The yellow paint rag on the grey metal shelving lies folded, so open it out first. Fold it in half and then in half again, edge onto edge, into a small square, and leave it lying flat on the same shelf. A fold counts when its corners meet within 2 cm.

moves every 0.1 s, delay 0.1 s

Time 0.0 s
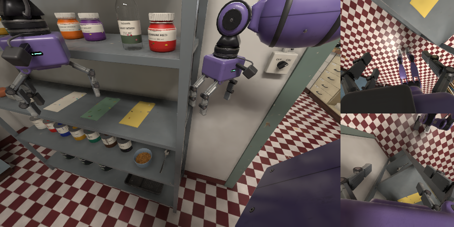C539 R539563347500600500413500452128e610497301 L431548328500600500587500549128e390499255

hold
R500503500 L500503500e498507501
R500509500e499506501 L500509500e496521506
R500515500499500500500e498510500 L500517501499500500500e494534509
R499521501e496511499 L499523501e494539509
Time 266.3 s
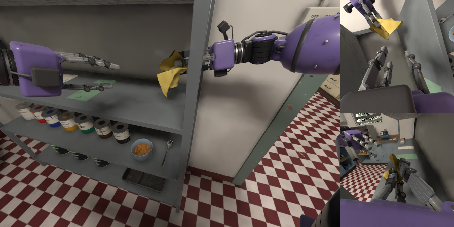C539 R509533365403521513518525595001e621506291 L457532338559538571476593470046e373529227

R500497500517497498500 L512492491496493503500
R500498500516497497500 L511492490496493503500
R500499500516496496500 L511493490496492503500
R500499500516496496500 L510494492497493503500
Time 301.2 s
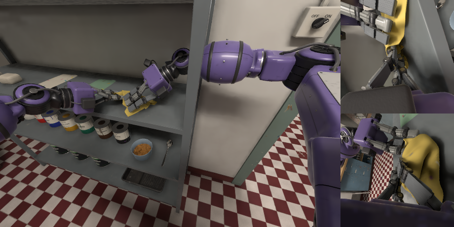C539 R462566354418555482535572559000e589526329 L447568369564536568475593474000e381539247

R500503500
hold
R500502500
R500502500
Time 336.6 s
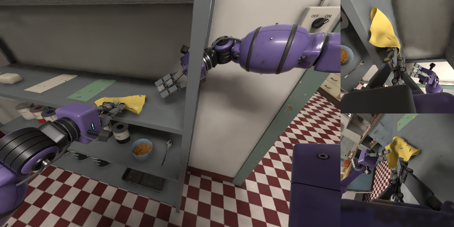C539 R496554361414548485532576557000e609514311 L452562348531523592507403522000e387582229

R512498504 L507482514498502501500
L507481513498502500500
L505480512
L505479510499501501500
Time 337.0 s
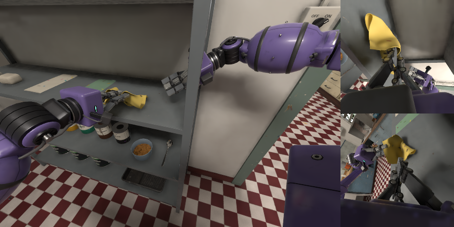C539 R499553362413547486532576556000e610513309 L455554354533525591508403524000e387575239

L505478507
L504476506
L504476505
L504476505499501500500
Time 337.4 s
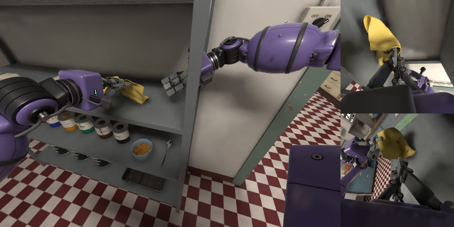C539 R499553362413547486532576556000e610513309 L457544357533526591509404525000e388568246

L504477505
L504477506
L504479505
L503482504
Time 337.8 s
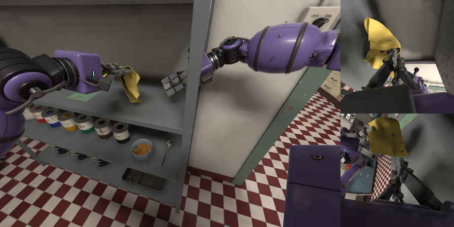C539 R499553362413547486532576556000e610513309 L459534359534527590509404526000e388561252

L501489503
hold
L500500500500501500500
hold
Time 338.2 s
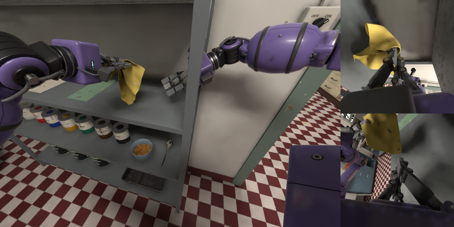C539 R499553362413547486532576556000e610513309 L459531360535527590510404526000e389559253

hold
hold
hold
hold
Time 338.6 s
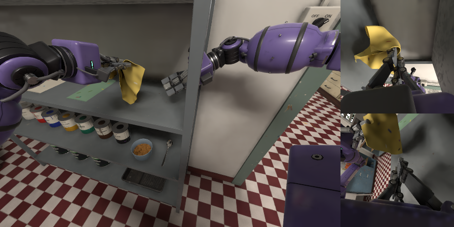C539 R499553362413547486532576556000e610513309 L459531360535527590510404526000e389559253

hold
hold
hold
hold
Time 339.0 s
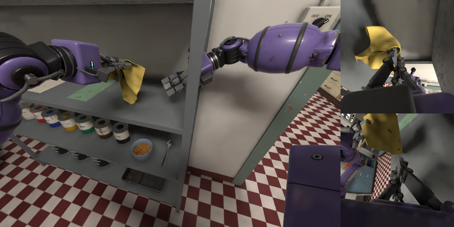C539 R499553362413547486532576556000e610513309 L459531360535527590510404526000e389559253

hold
hold
hold
hold
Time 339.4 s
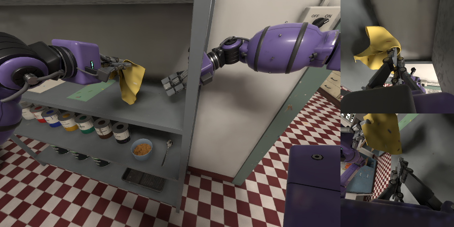C539 R499553362413547486532576556000e610513309 L459531360535527590510404526000e389559253

hold
hold
hold
hold
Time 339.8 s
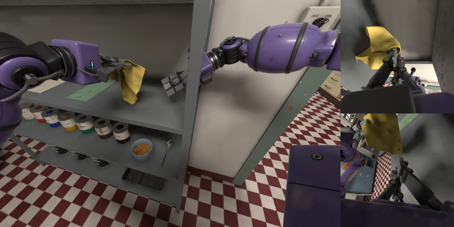C539 R499553362413547486532576556000e610513309 L459531360535527590510404526000e389559253

hold
hold
hold
hold
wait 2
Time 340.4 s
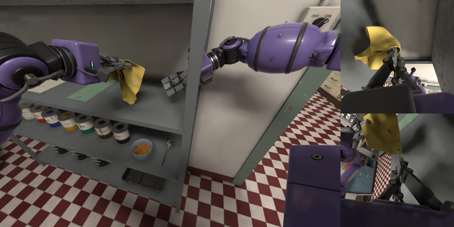C539 R499553362413547486532576556000e610513309 L459531360535527590510404526000e389559253

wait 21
R500500500501500500500 L501500500
R499501498505498500500 L507501500
R497502495509496501500 L513502501
R496502493512495502500 L515503502500501500500
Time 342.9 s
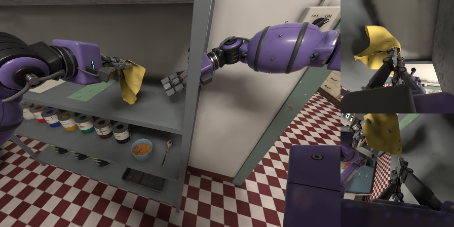C539 R499554361413548487531573561000e611512309 L461531360535527590510404526000e390560255

R496502492513494502500 L514503503
R496502492513494502500 L512505505499501500500
R496502492514494502500 L511508507
R496502492514494501500 L509510510499500501500
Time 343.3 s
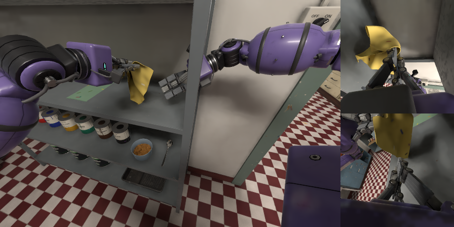C539 R497555358413547489523560576000e612511307 L467533362536528589510404526000e393561258

R496501493513494501500 L508510511
R496501493512495502500 L507510511
R497502493511495502500 L507511511499500500500
R498501496 L506510510
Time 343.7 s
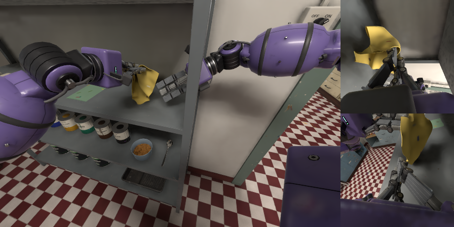C539 R495555354412547491515544588000e612510306 L470538367536529589511404527000e397563262

R499500499502499500500 L505508509499500501500
R500500500 L503506505
hold
hold
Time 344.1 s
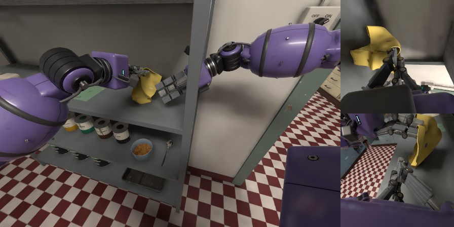C539 R495556354412547491513541590000e612510306 L472541370536531588512405529000e399563263

hold
hold
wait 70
R499500502500501500500 L500500501
R498501508498505502500 L501501504498495500500
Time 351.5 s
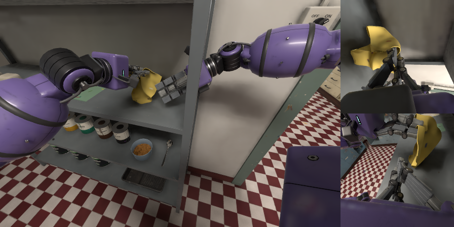C539 R495555354412547492513541590000e612510306 L472541370535531588512405528000e399563263

R496501515497509504500 L501501508497490500500
R495502518497510505500 L502501509497489501500
R494502518497511504500 L501502509497488501500
R492502516497511503500 L500502509496488501500
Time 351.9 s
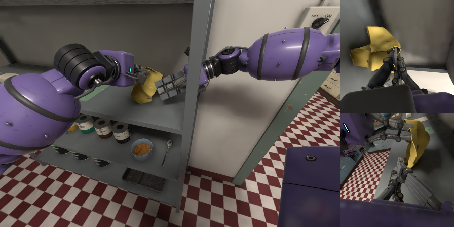C539 R492556362409541504525547585000e612511307 L472542374519536591507407535000e405562269

R490502515498510503500 L501501509496488501500
R489503515500510502500 L501502509497489501500
R487503515500510500500 L502502508497490501500
R487503513500509500500 L501500504498494500500
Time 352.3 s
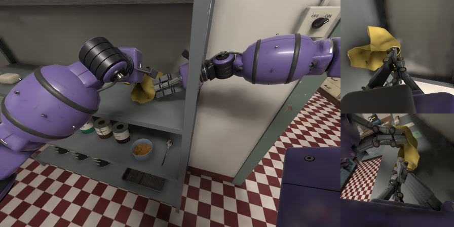C539 R487558368409540515535549580000e610514310 L473542378505540591502408540000e412559276

R488502511500508500500
R493501506500505500500
hold
hold
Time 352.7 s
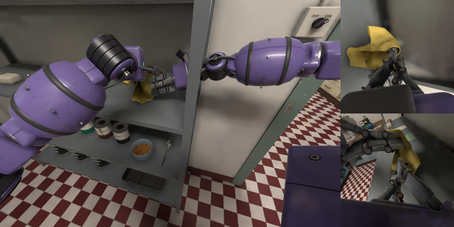C539 R484558371411539522541549577000e609516312 L473542378504541591501409541000e413559277

hold
hold
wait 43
R491503503498501501500
R482505505496502502500
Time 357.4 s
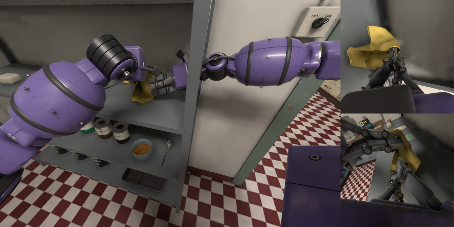C539 R484558371411539522541549577000e608517314 L473542378504541591502409541000e412559277

R478506507495502502500e484506516
R479505507495502502500e484504515
R479504506496503502500e485506514 L500500500
R481508505497502501500
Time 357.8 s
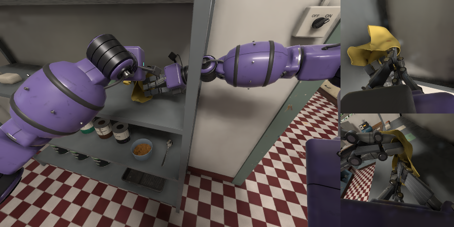C539 R474560374410538522541556572000e601520320 L473542378504541591501409541000e413559277

R483509505498501501500
R486511502
R492505502
hold
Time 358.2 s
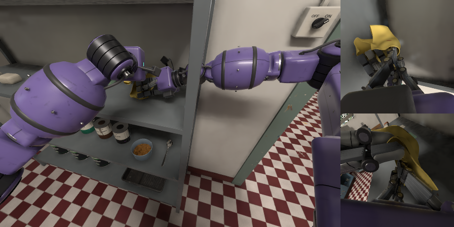C539 R467564376410537522541558570000e596522324 L473542378504541591501409541000e413559277

hold
R501500500
hold
R500501500
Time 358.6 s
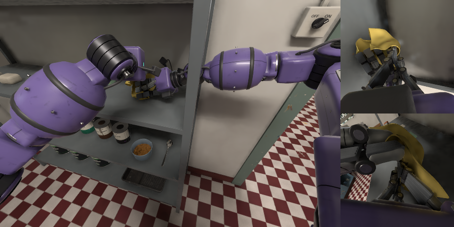C539 R467564376410537522542558570000e596522324 L473542378504541591501409541000e413559277

R500501500
R500502500
R500502500
R500502500
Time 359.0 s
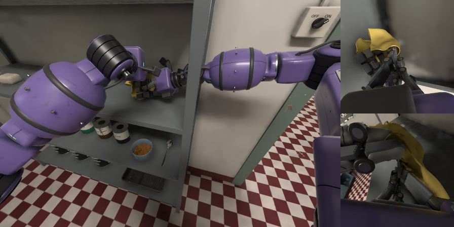C539 R467565376410537522542558570000e596523324 L473542378504541591501409541000e413559277

R500502500
R500502500
R500502500
R500502500
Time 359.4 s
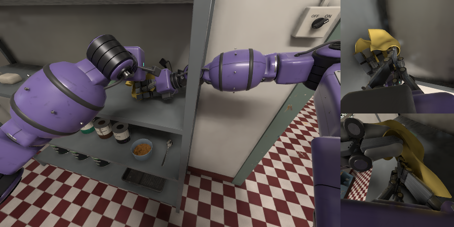C539 R467566376410537522542558570000e596523324 L473542378504541591501409541000e413559277

R500502500
hold
R500502500
hold
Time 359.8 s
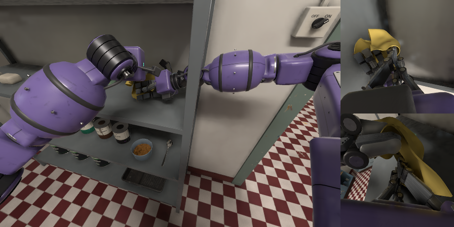C539 R467566376410537523542558570000e596524325 L473542378504541591501409541000e413559277

R500502500
R500503500
R500500500
hold
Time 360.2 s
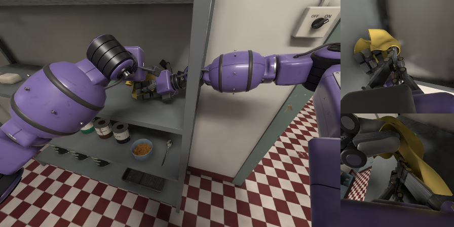C539 R467567376410537523542558570000e596524325 L473542378504541591502409541000e412559277

hold
hold
hold
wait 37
R500496498505498499500 L498499499500501500500
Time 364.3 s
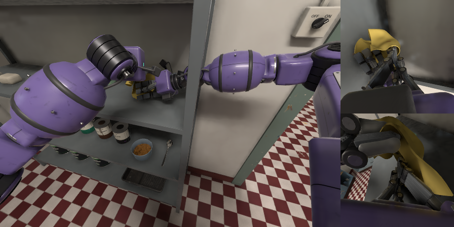C539 R467567376410537522541557571000e596524325 L473542378504541591502409541000e413559277

R500491496510496498500 L495499498500502500500
R499491495514495498500 L494498498500502500500
R499495495515495498500 L495498498500502500500
R500497495515494498500 L497499499
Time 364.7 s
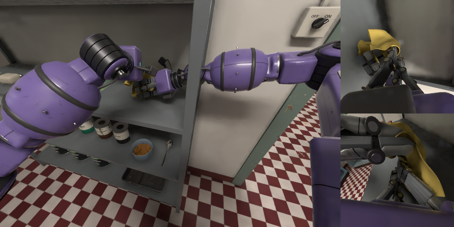C539 R467564374410536523538542582000e597523324 L471542377506541591503409541000e410559275

R500497495515494498500
R499497495515494498500 L500500500
R499497496513495499500
R499499497508497500500
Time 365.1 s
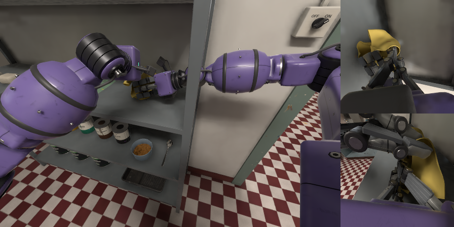C539 R467562372409533523531522592000e599524323 L470542377507541591503409541000e410559275

hold
R500500500500500500500
hold
hold
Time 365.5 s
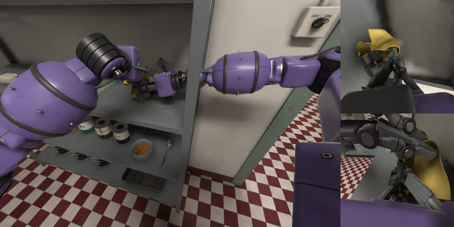C539 R467562372408533523530520593000e599525323 L470542377507541591503409541000e410559275

hold
hold
hold
hold
hold
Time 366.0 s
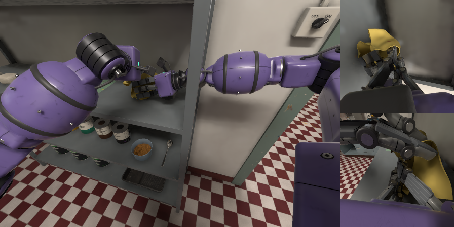C539 R467562372408533523531520593000e599525323 L470542377507541591503409541000e410559275

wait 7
R502499504
R505498508
R505499511
R503501511
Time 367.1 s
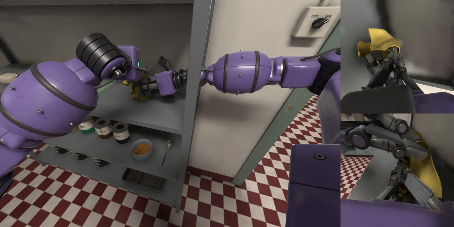C539 R469562375408533523531520593000e599527323 L470542377507541591503409541000e410559275

R501505509
R500507507
R499505504
hold
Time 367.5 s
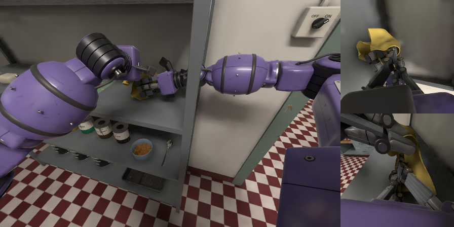C539 R469564378408533523530520593000e598530323 L470542377507541591503409541000e410559275

R500500500
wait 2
R500501500
hold
R500502500
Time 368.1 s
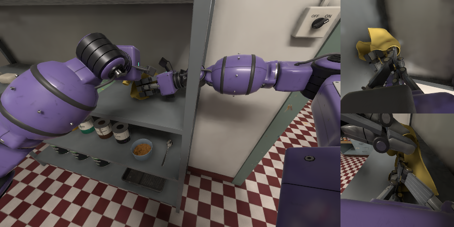C539 R469564378408533523531520593000e598530324 L470542377507541591503409541000e410559275

R500502500
R500502500
R500502500
hold
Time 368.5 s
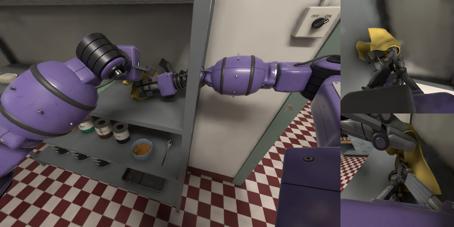C539 R469565378408533523531520593000e598530324 L470542377507541591503409541000e410559275

R501502500
hold
R500503500
hold
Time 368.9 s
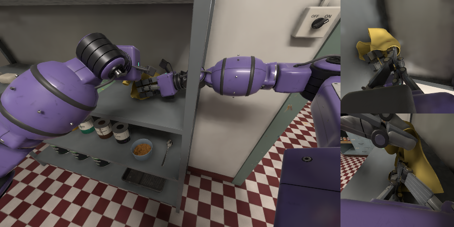C539 R469565378408532523531520593000e598531324 L470542377507541591503409541000e410559275

R500504500
R500500500
hold
hold
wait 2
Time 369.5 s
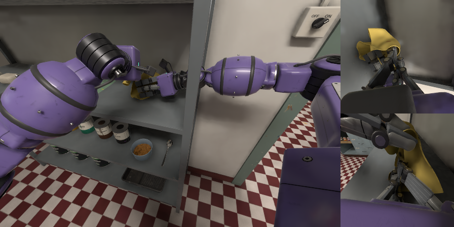C539 R469565378408532523531520593000e598530324 L470542377507541591503409541000e410559275

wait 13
R500502500
R500503500 L499500500
R503502499500499499500 L495501500500501501500
R507502497 L490503501500502502500
R510503496500499500500 L488504501501503503500
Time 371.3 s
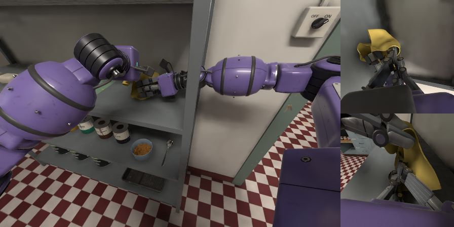C539 R470565377408533523530519593000e599530323 L468542377507541591505409541000e408559274

R510503496500498500500 L487503500501503504500
R509503496 L488503500500504503500
R509503496 L487504501500503503500
R510502496499498499500 L487504501500503503500
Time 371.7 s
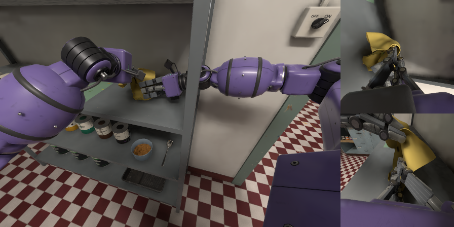C539 R474565376408532521528519594000e603531320 L463544377510541591511409539000e403559270

R510502496 L487504501501503503500
R510503496500498500500 L487504501501503503500
R510503495 L487504501500503503500
R510503496 L488503501500503503500
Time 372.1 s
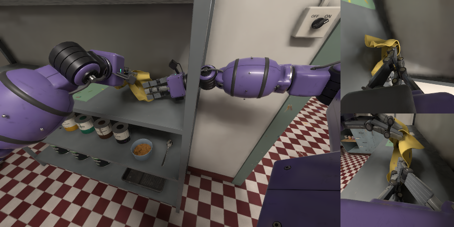C539 R479565374407532519526519595000e606531318 L457545377512540591517409538000e399559266

R510502496500498499500 L488503501500503503500
R510502496 L487504501500503503500
R509502496499499500500 L487504501501503504500
R505502497499499500500 L488504500501503504500
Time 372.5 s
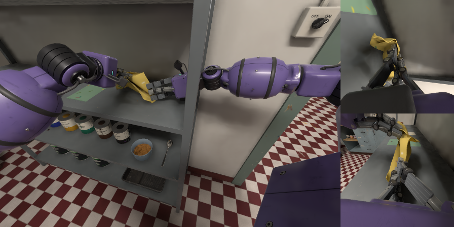C539 R483565372407532517524520595000e609529315 L452547378515541590524410537000e395558262

L489503500500503503500
L493501501
L497500501
hold
